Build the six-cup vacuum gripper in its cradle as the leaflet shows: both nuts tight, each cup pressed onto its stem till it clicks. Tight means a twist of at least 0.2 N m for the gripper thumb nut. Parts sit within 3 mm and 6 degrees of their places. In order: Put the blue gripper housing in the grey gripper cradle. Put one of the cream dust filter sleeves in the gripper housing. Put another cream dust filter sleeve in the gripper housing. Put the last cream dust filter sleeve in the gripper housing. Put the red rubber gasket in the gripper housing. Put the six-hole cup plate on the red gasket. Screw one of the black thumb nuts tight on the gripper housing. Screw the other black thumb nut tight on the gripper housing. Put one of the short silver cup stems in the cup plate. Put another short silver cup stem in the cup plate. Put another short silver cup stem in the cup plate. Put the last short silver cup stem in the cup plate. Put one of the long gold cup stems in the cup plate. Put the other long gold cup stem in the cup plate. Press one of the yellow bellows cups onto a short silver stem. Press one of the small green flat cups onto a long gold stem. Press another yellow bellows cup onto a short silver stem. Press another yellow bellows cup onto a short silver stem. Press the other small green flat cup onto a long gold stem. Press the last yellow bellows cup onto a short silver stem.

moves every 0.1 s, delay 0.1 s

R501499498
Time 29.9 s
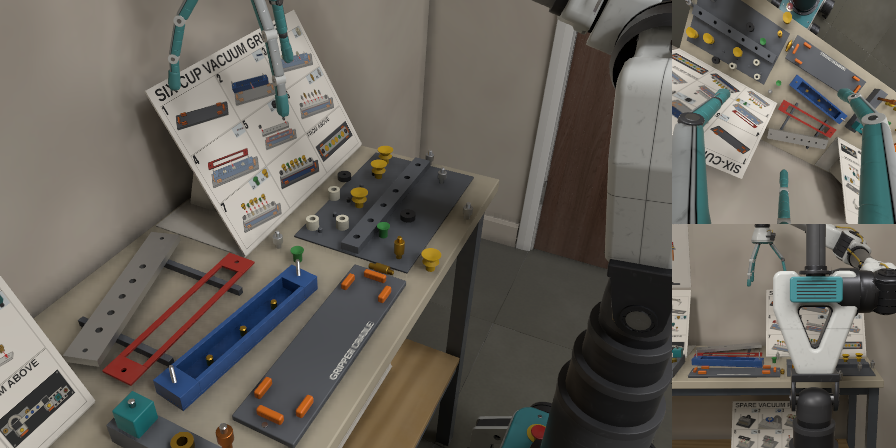C535 R468582454500600500451500413175t500404700i583548700m417548700e531548509

B499503500
B498509500
R500499497 B496518500
B494528500
B492537500
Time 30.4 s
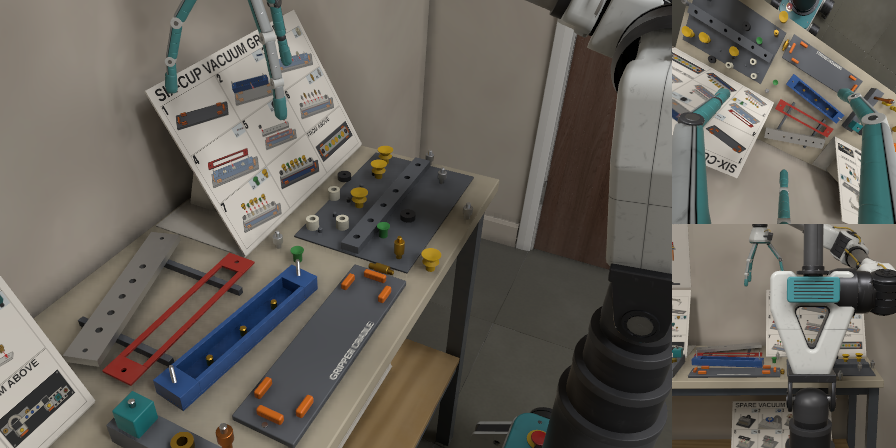C535 R466582448500600499451499413175t500404700i583548700m417548700e528548500

B490544501
B488550501
B487555500
B486560500
B485563501
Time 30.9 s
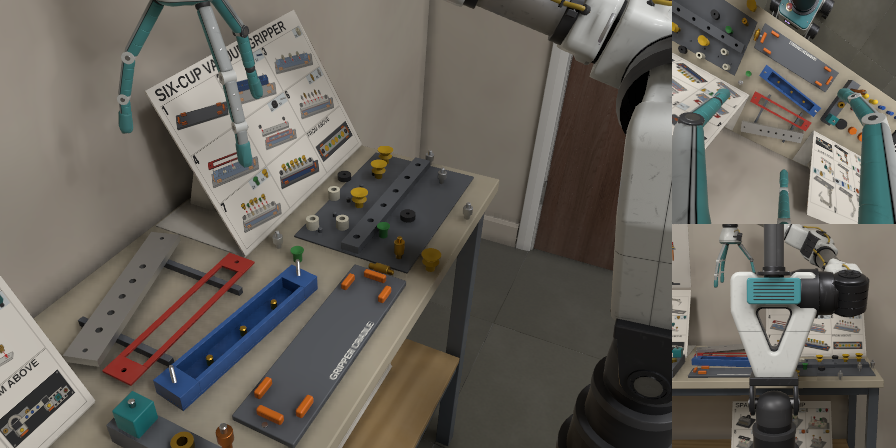C535 R457582418500600500451500413175t500404700i583548700m417548700e520548472

B485565501
B485566501
B485566500
B485564500
B486560501
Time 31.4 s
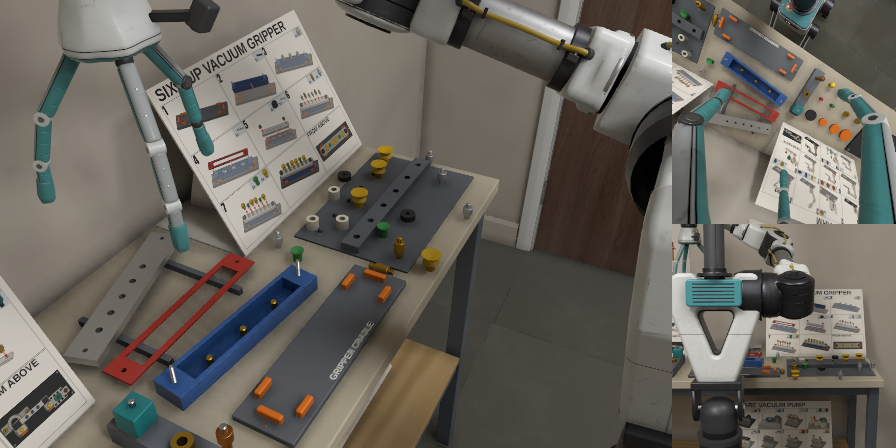C535 R448582386500600500451500413175t500404700i583548700m417548700e512548444

B487556501
B488550500
B490544500
B492536501
B493528501
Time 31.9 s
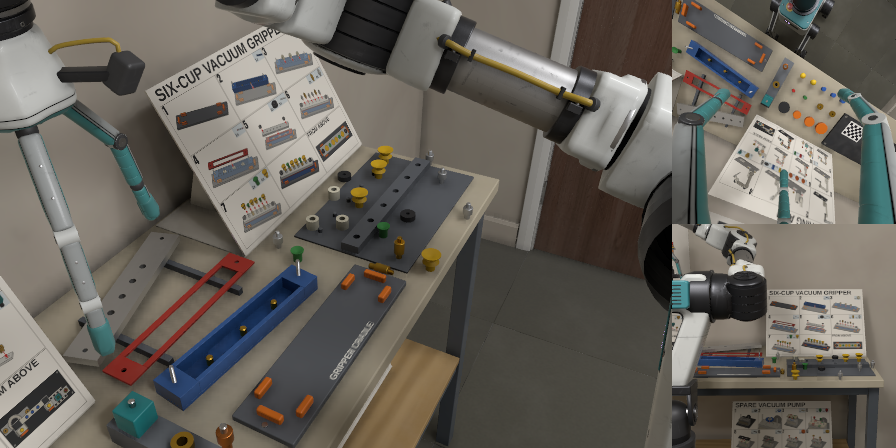C535 R439582355500600500452500412175t500404700i583548700m417548700e502548411

B495519500
B498510500
hold
hold
hold
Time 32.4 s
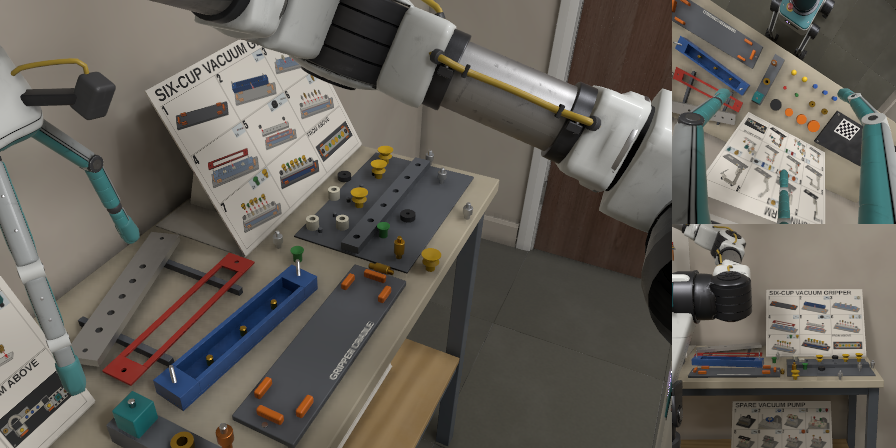C535 R438582351500600500452500412175t500404700i583548700m417548700e501548407

hold
hold
hold
hold
hold
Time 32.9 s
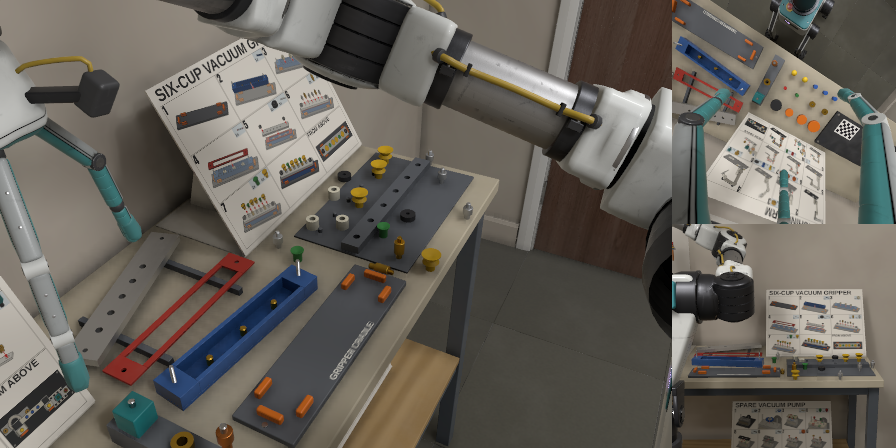C535 R438582351500600500452500412175t500404700i583548700m417548700e501548406

R503505506500504500500t500503500i498499500m502499500e504497509
R505513514500510500500t500508500i493496500m507496500e511496522
R509523526500517500500t500512500i490494500m510494500e519489534
R512531534500524500500t500511500i490495500m510495500e528483541
R514537540500529500500t500511500i491495500m509495500e532482543
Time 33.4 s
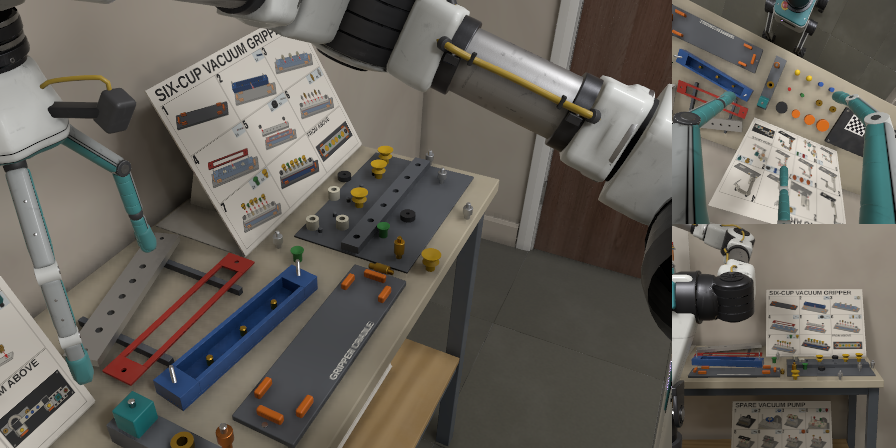C535 R440589359500600500437500423155t500416700i573542700m427542700e507544416

R514539542500531500500t500511500i490495500m510495500e531490541
R514540543499531500500t500511500i491494500m509494500
R514540542500531500500t500511500i491494500m509494500
R514541542500531500500t500511500i491494500m509494500
R514540542500532500500t500511500i490495500m510495500
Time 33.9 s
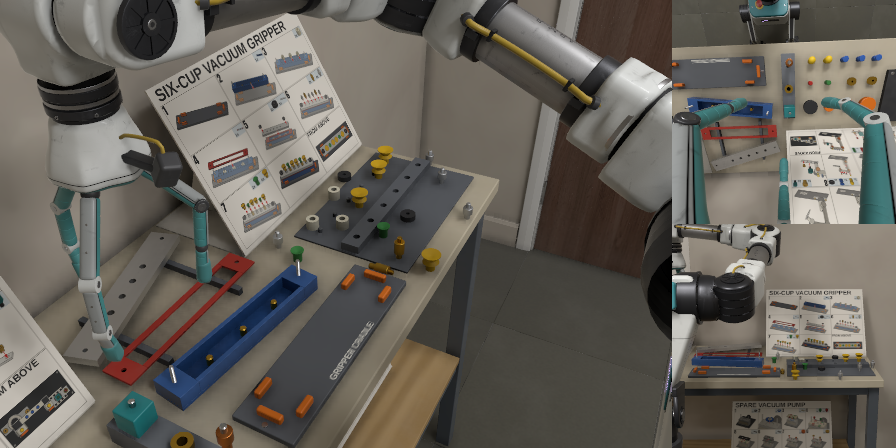C535 R446608379500600500408500461120t500434700i558533700m442533700e520545434

R514540542500532500500t500511500i490495500m510495500
R513540543500531500500t500511500i490495500m510495500
R514540542500531499500t500504500i495497500m505497500
R514540542500531500500t500518498i478487497m522487497
R514540542500532500500t500502500i498498500m502498500
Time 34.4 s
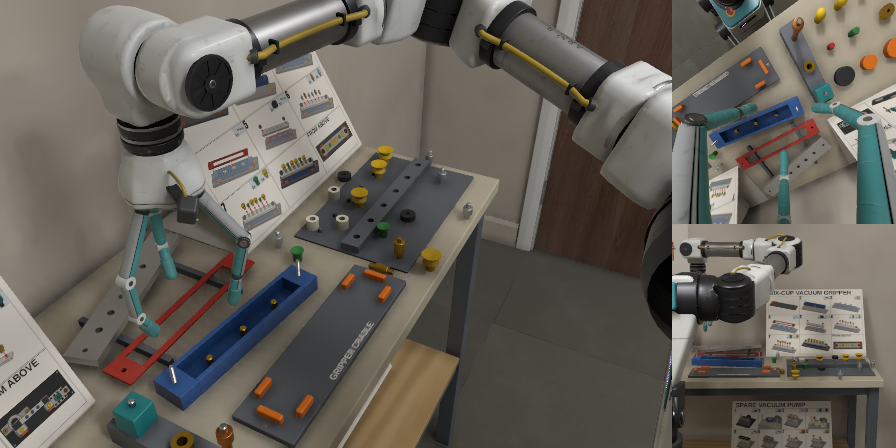C535 R452625396500600500400500505093t500447700i546527700m454527700e528552445

R514540542501531500500t500511499i486492499m514492499
R513539541500530500500t500493501i509505501m491505501
R513538538501528500500
R510532529500523500500
R507525519501517500500
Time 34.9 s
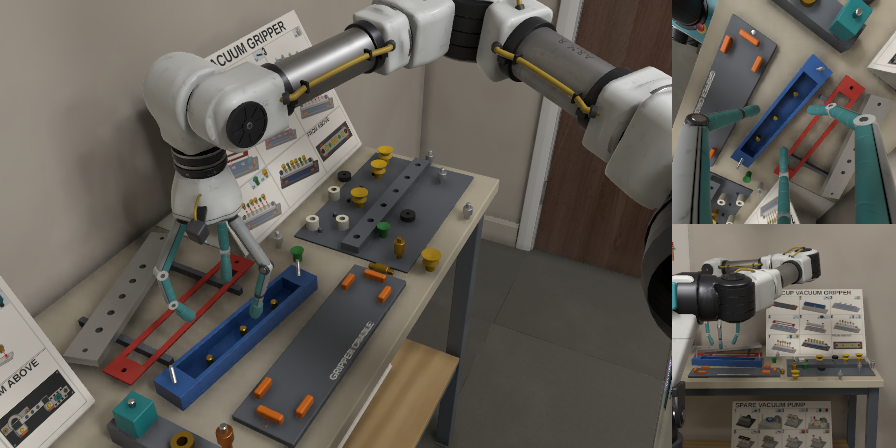C535 R459644416500600500415500552087t500450700i543525699m457525699e541563456

R503516509500510500500
R502509503
hold
R501501499
hold
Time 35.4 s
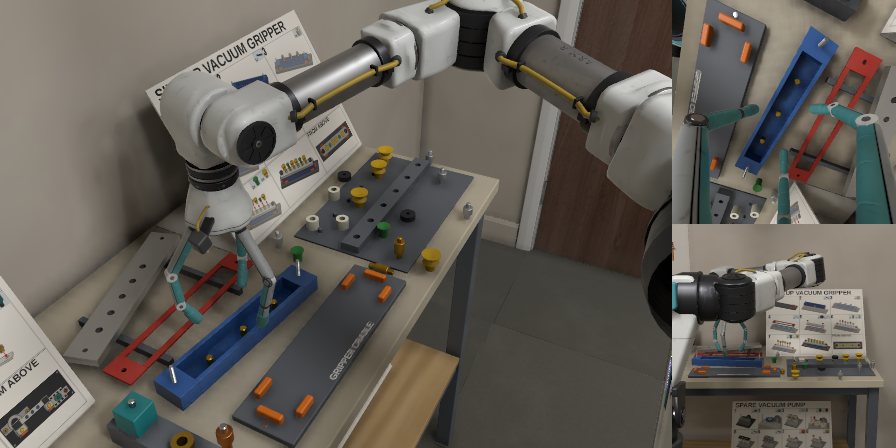C535 R459649419500600500420500560088t500450700i544525699m456525699e542566458

hold
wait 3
R500498497
R500497497
hold
hold
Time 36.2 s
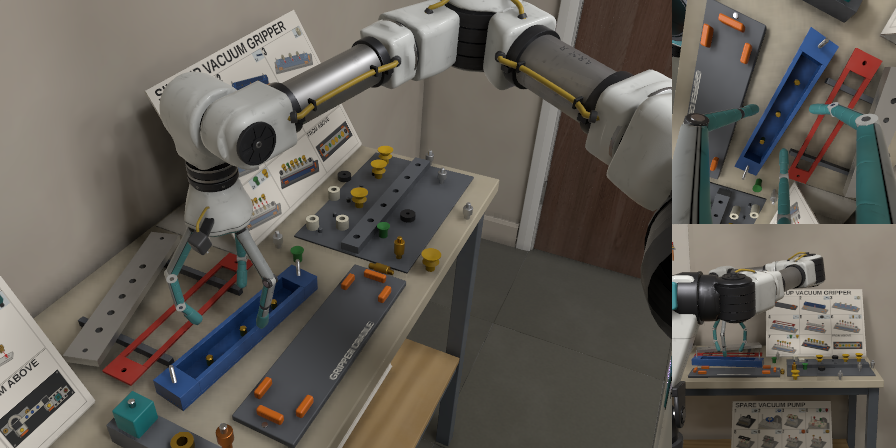C535 R459649419500600500420500559088t500450700i544525699m456525699e542566457

hold
R501509498
R502518497
R502522497501500500500e499509500
R501518498
R501511498
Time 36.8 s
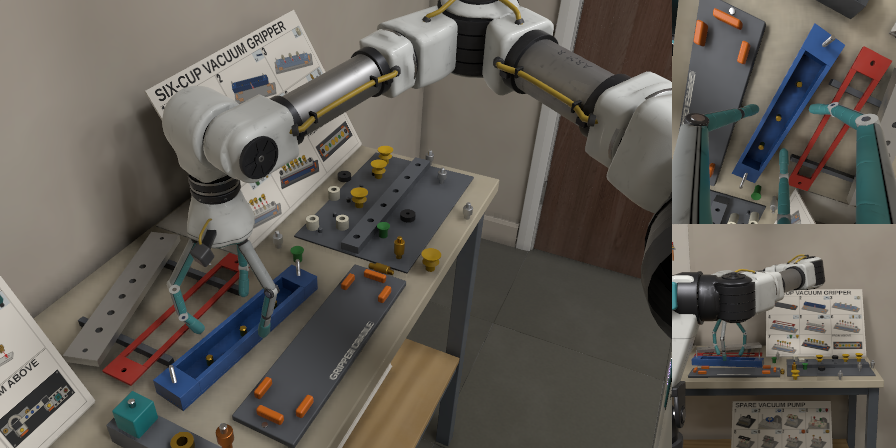C535 R460655418500600500420500559088t500450700i544525699m456525699e542568457

R501505499
hold
hold
hold
Rt500514500i489494500m511494500
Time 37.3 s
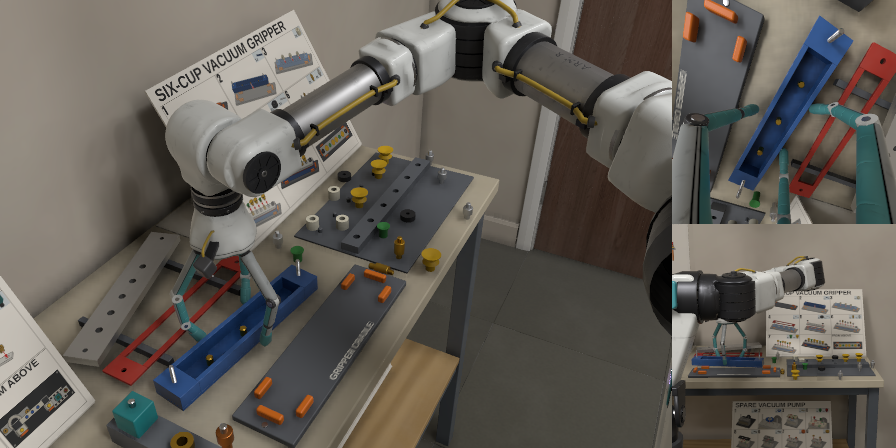C535 R460657418500600500420500559088t500450700i544525699m456525699e542569457

Rt500516502i485492502m515492502
Rt500516501i486492501m514492501
Rt500515500i487491501m513491501
Rt500519499i486488500m514488500
Ri489488500m511488500
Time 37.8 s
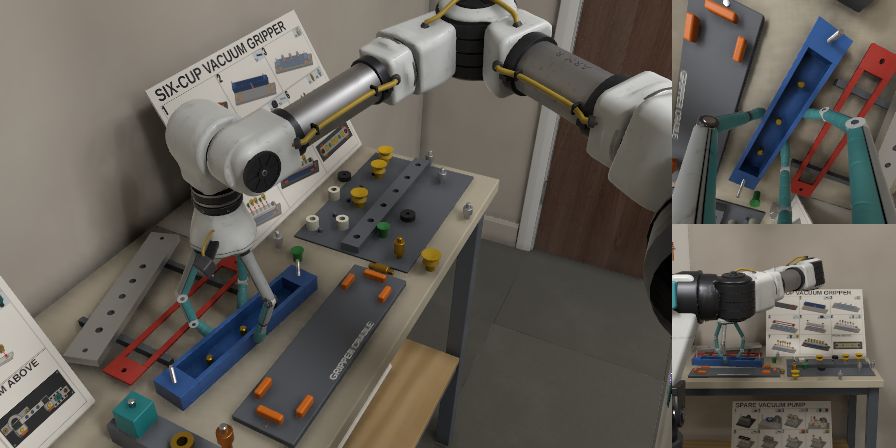C535 R460657418500600500420500559060t500462702i529520702m471520702e542569457

Ri494488499m506488499
Ri498489499m502489499
Ri500489499m501489499
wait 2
R501492498
R505483498
R517475496500498500500
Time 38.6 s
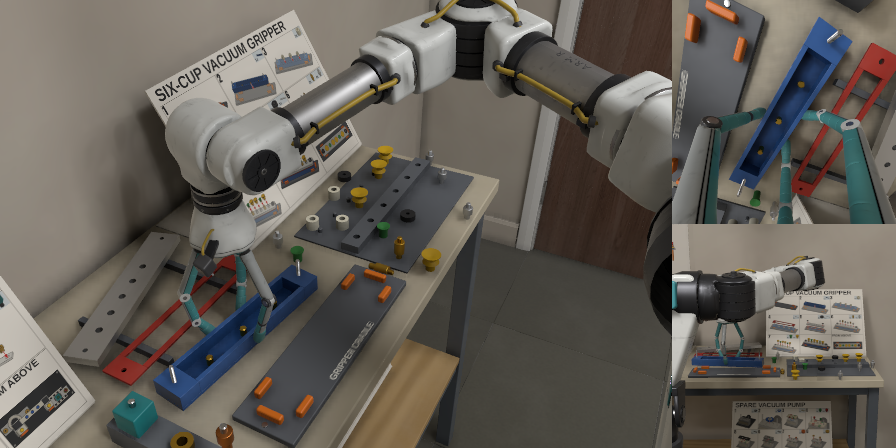C535 R460656418500600500420500559058t500462703i528520703m473520703e542568458

R531472493500496501500
R544477491500494500500
R550484490500494500500e536494514
R551490490500494499500e536496513
R548495491500495499500e534498511
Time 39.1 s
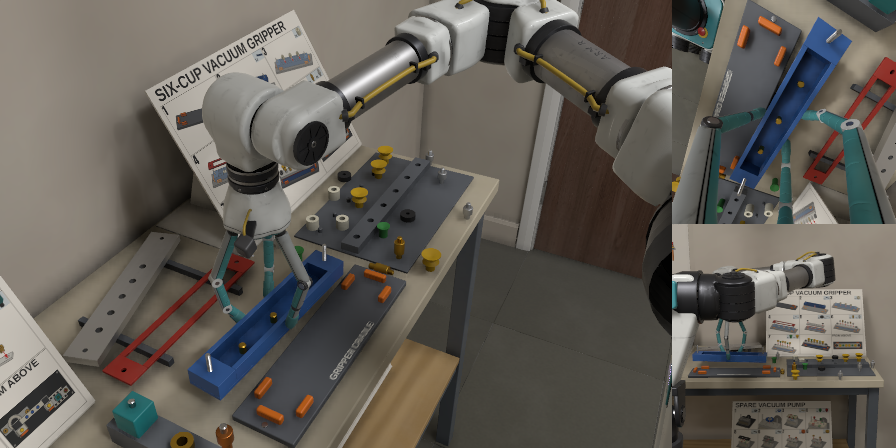C535 R476647415499600500416499554058t500462703i528520703m473520703e556565463

R539499492500496499500e527501508
R528502494500497499500e520503506
R515503496e510503503
R506503497
hold
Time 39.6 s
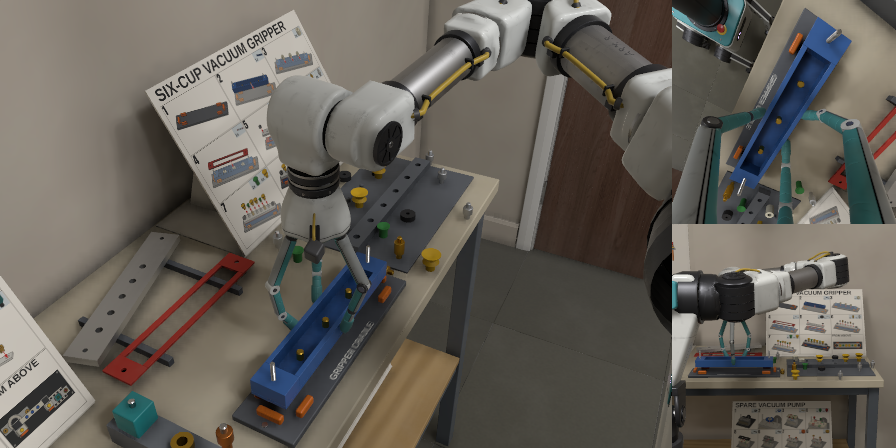C535 R490648413500600500413500549058t500462703i528520703m473520703e564565465

hold
hold
hold
R500498499
hold
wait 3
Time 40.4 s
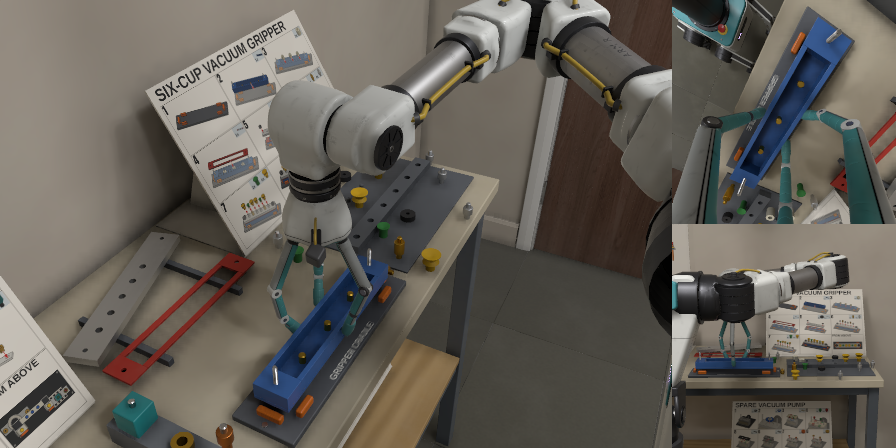C535 R490649413500600500413500549058t500462703i528520703m473520703e564566465

R501498499
R501499499500500499500
R501500499499500498500
hold
R500499498
hold
R500500498
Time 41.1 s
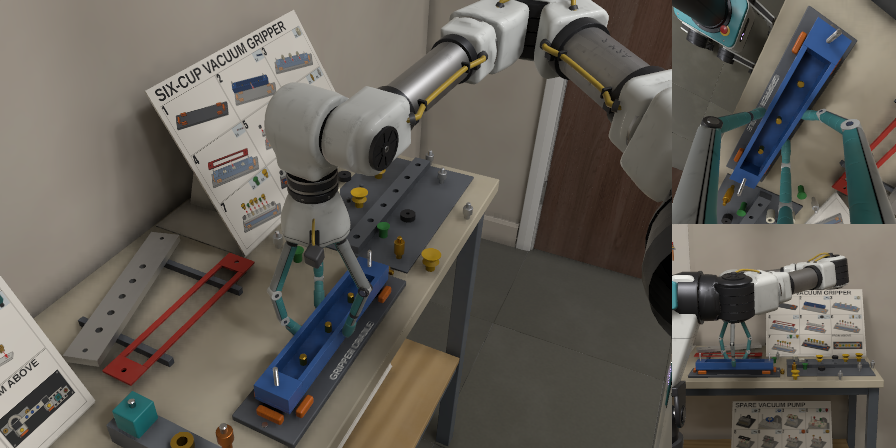C535 R490650413502600499413502549058t500462703i528520703m473520703e563566465

R501502499
R501503499
R501503499
R500503499
R500503499
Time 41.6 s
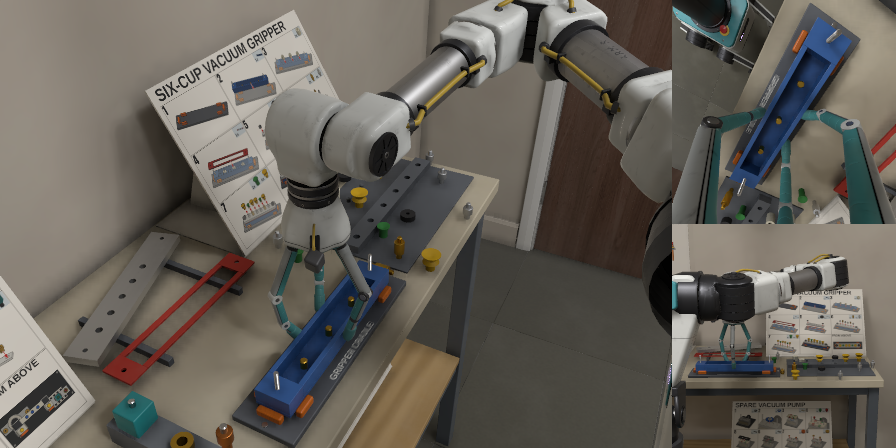C535 R490652413502600499413502549058t500462703i528520703m473520703e563567465

R500502499
hold
R501498498
hold
hold
hold
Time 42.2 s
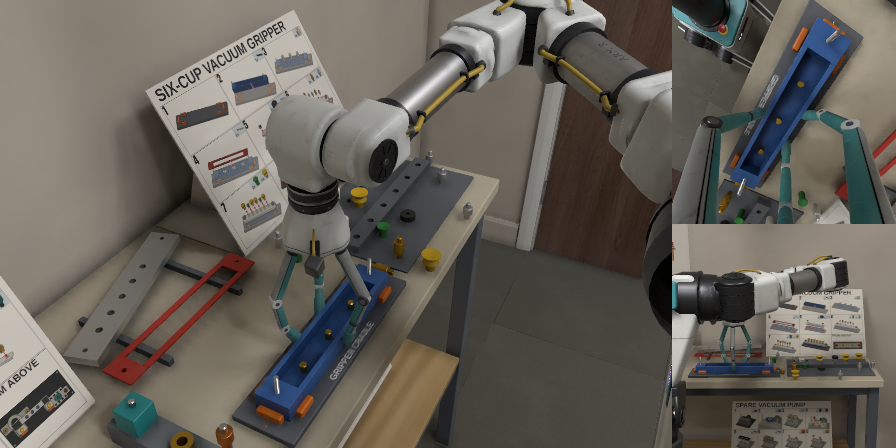C535 R490654413502600499413502549058t500462703i528520703m473520703e563568465

R501499499t500514498i498493499m502493499
Rt500505500i500497500m500497500
Rt500499500i501500500m499500500
Rt500499500i501500500m498500500
Rt500498500i502501500m498501500
R500499498t500498500i503501500m497501500
Rt500497499i505501499m494501499
Rt500497497i507500497m493500497
Rt500495497i508501497m492501497
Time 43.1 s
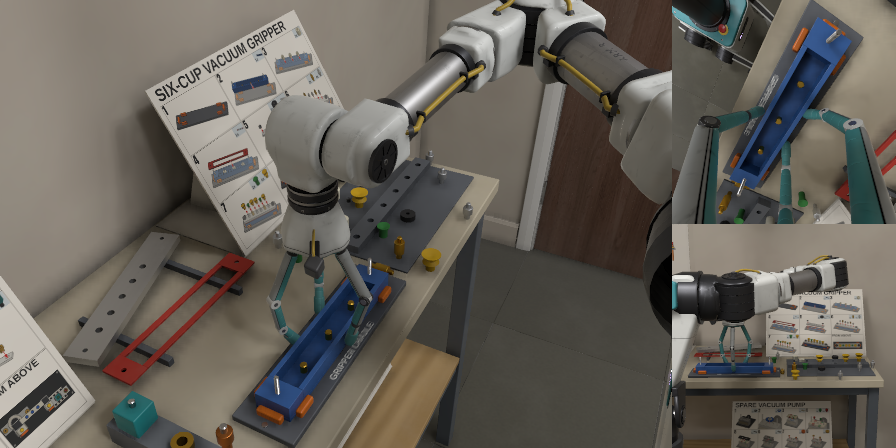C535 R490654413502600499413502549069t500457702i533522702m467522702e563568465

R501499499t500494498i508502498m492502498
Rt500497499i505502499m495501499
hold
R500497499t500501499
R500489501i500499500
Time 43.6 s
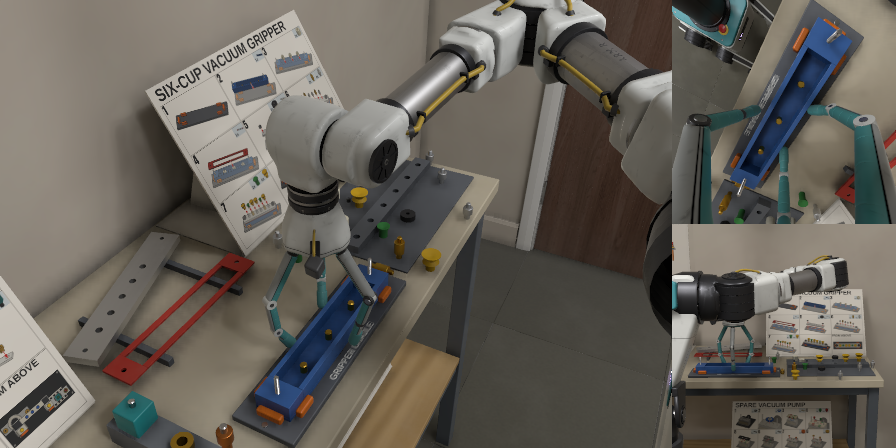C535 R490654413502600499413502549081t500453700i541524700m460523700e563568465

R500480505501501501500
R499477520501506501500
R497480536500511501500e523492504
R497488550500515500500
R496495557500516500500
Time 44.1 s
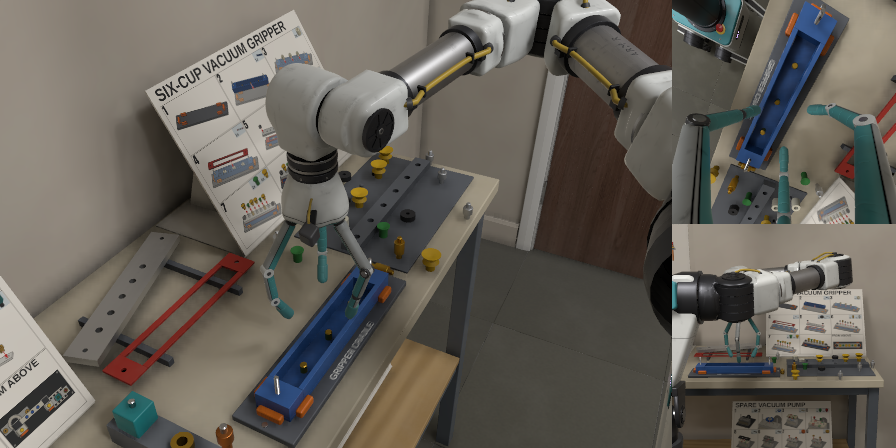C535 R489646424501600499419501559081t500453699i541523700m460523700e570565467

R496499558501517500500
R496501559501517500500
R496501559501517500500
R496501559501517501500
R496501559501517501500e507502501
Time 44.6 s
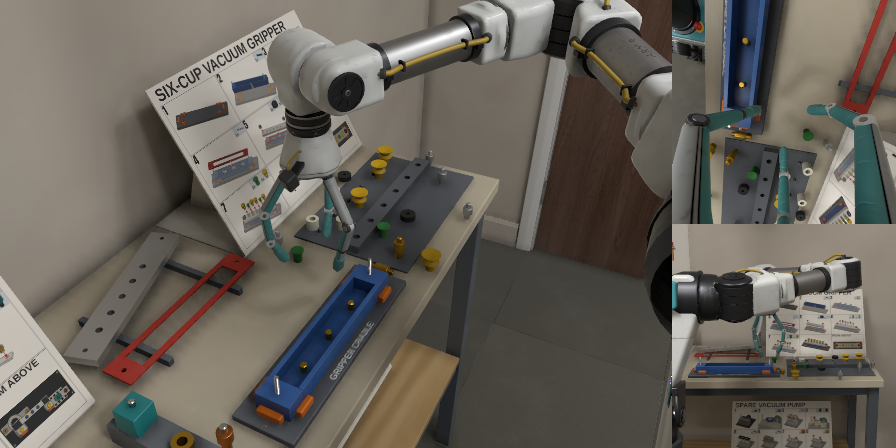C535 R487647449501600499435501576081t500453699i541523700m460523700e576567468

R496501558501516501500
R496501557501516500500
R496502553501515500500
R497504542501512500500
R498506529502509501500
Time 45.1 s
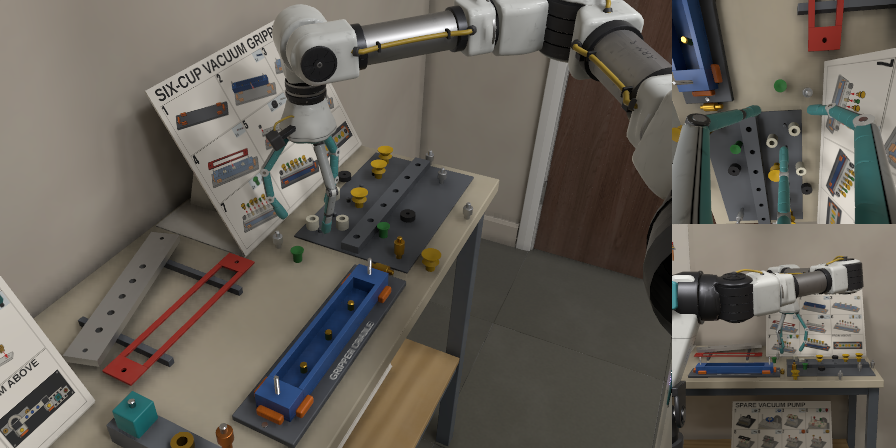C535 R485648476500600499457501590081t500453699i541523700m460523700e577569468

R499506515
R500504505
R500502500501501500500
hold
R500500498500500500500
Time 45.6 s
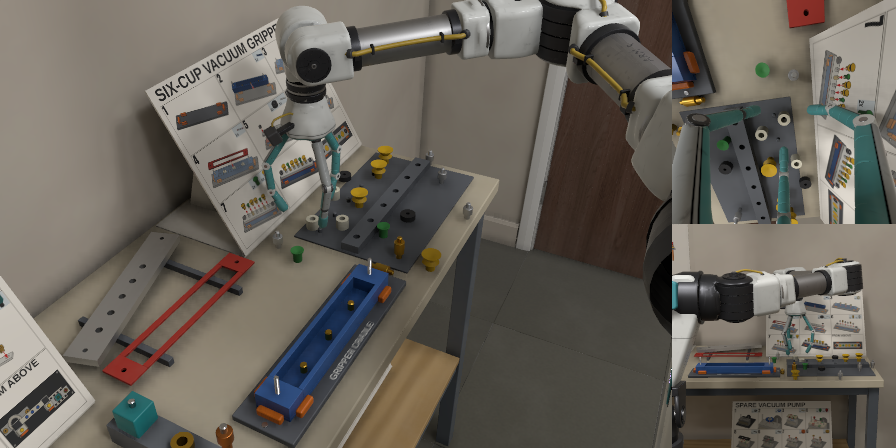C535 R485651480500600500462500592081t500453699i541523700m460523700e577570468

hold
hold
hold
R501504499t500506500i495497500m505497500
R500510498t500511500i490495500m510494500
R500513498t500512500i489494500m510494500
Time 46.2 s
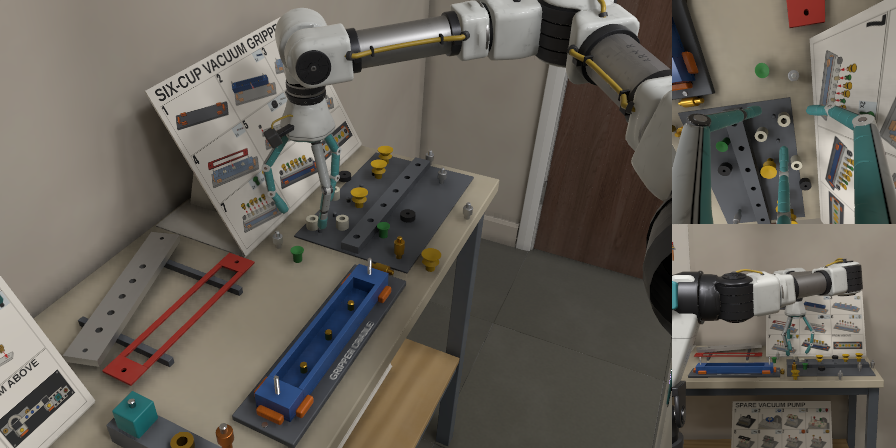C535 R485652480500600500461500592075t500457699i538522700m462522700e577570468

R500511498t500512500i489494500m511494500e496503500
Rt500512500i489494500m511494500e497501500
R500501499t500504499i494497498m506497498
Rt500517495i478487493m521488493
Rt500503500i497498500m503498500
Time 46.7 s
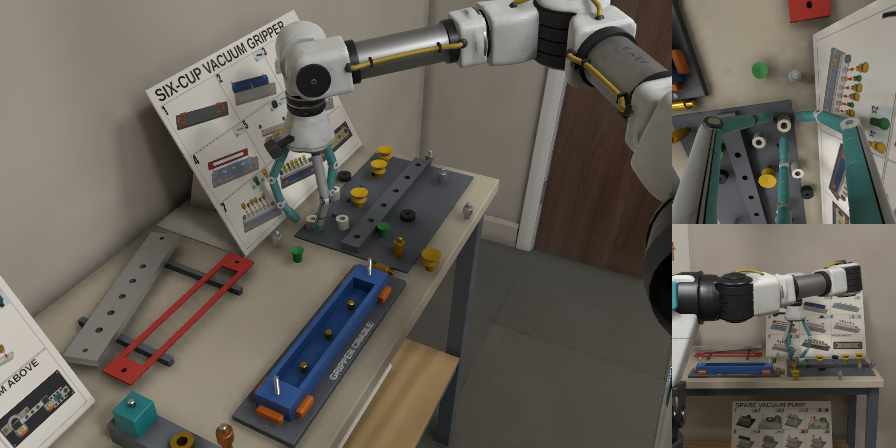C535 R485656480500600500461500592033t500476698i519511697m481511697e576571468

Rt500510498i488493497m512493497
Rt500494503i509505504m492505504
Rt500498502i502501502m498501502
Rt500498502i502501502m498501502
Rt500506499i492495498m508495498
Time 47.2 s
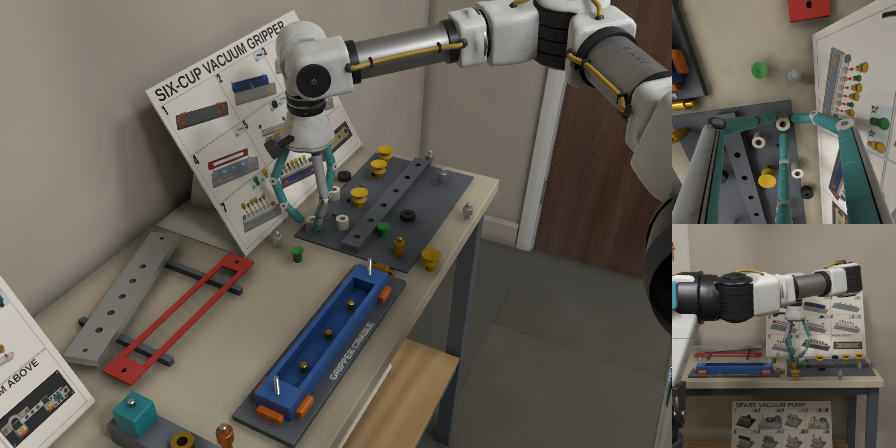C535 R485656480500600500461500592028t500478700i517509699m483510699e576571468

Rt500502500i499499500m501499500
Ri500501500
Rt500504499i496498499m503498499
Rt500509497i490495497m510494497
hold
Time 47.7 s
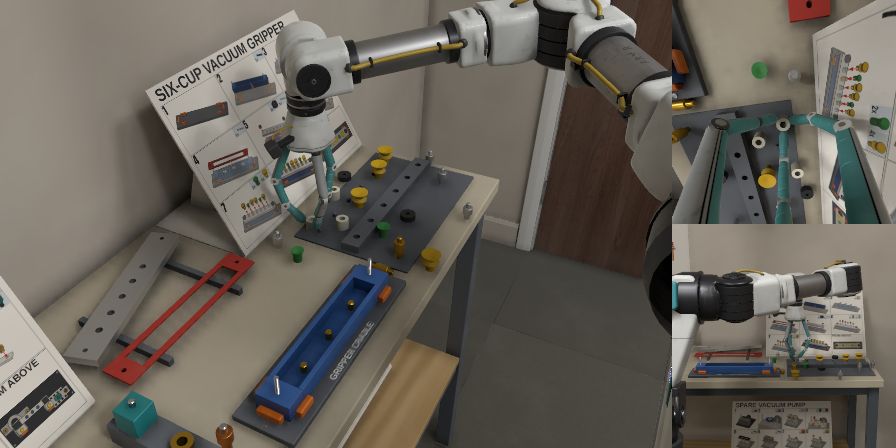C535 R485656480500600500461500592018t500483699i512507698m487507698e576571468

R501497498i492495497m509495497
R501489495
R500481488500499500500
R500478472
R500481455500498500500i491496497
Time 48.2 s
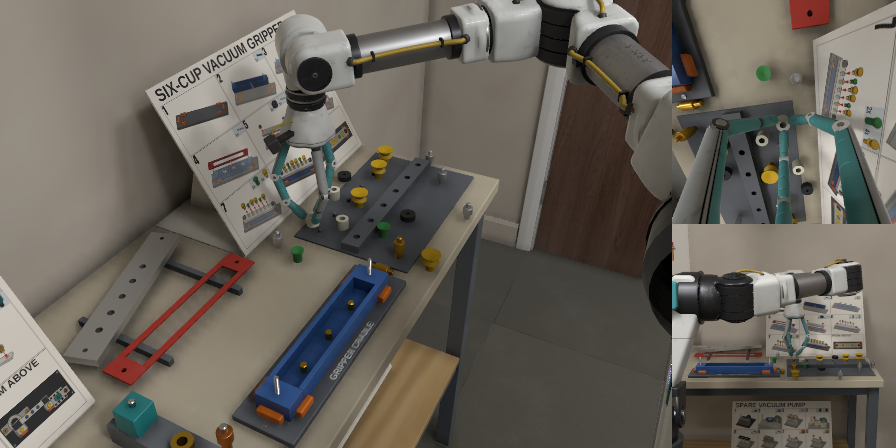C535 R485652478500600500461500592017t500484698i512507698m487508699e577570468

R501487443500497500500e498492499
R500491438500497500500
R500493436500497500500
R500494435499497500500
R500494435499497500500
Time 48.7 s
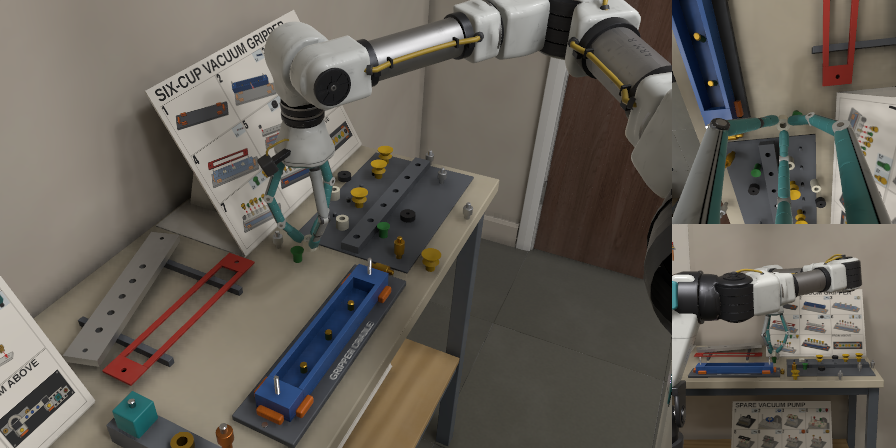C535 R484647450499600501457499590017t500484698i512507698m487508699e575567468

R501494436499497499500
R501494436499497499500e478492495
R500494436499497500500
R500494436500497500500
R501495436500497500500
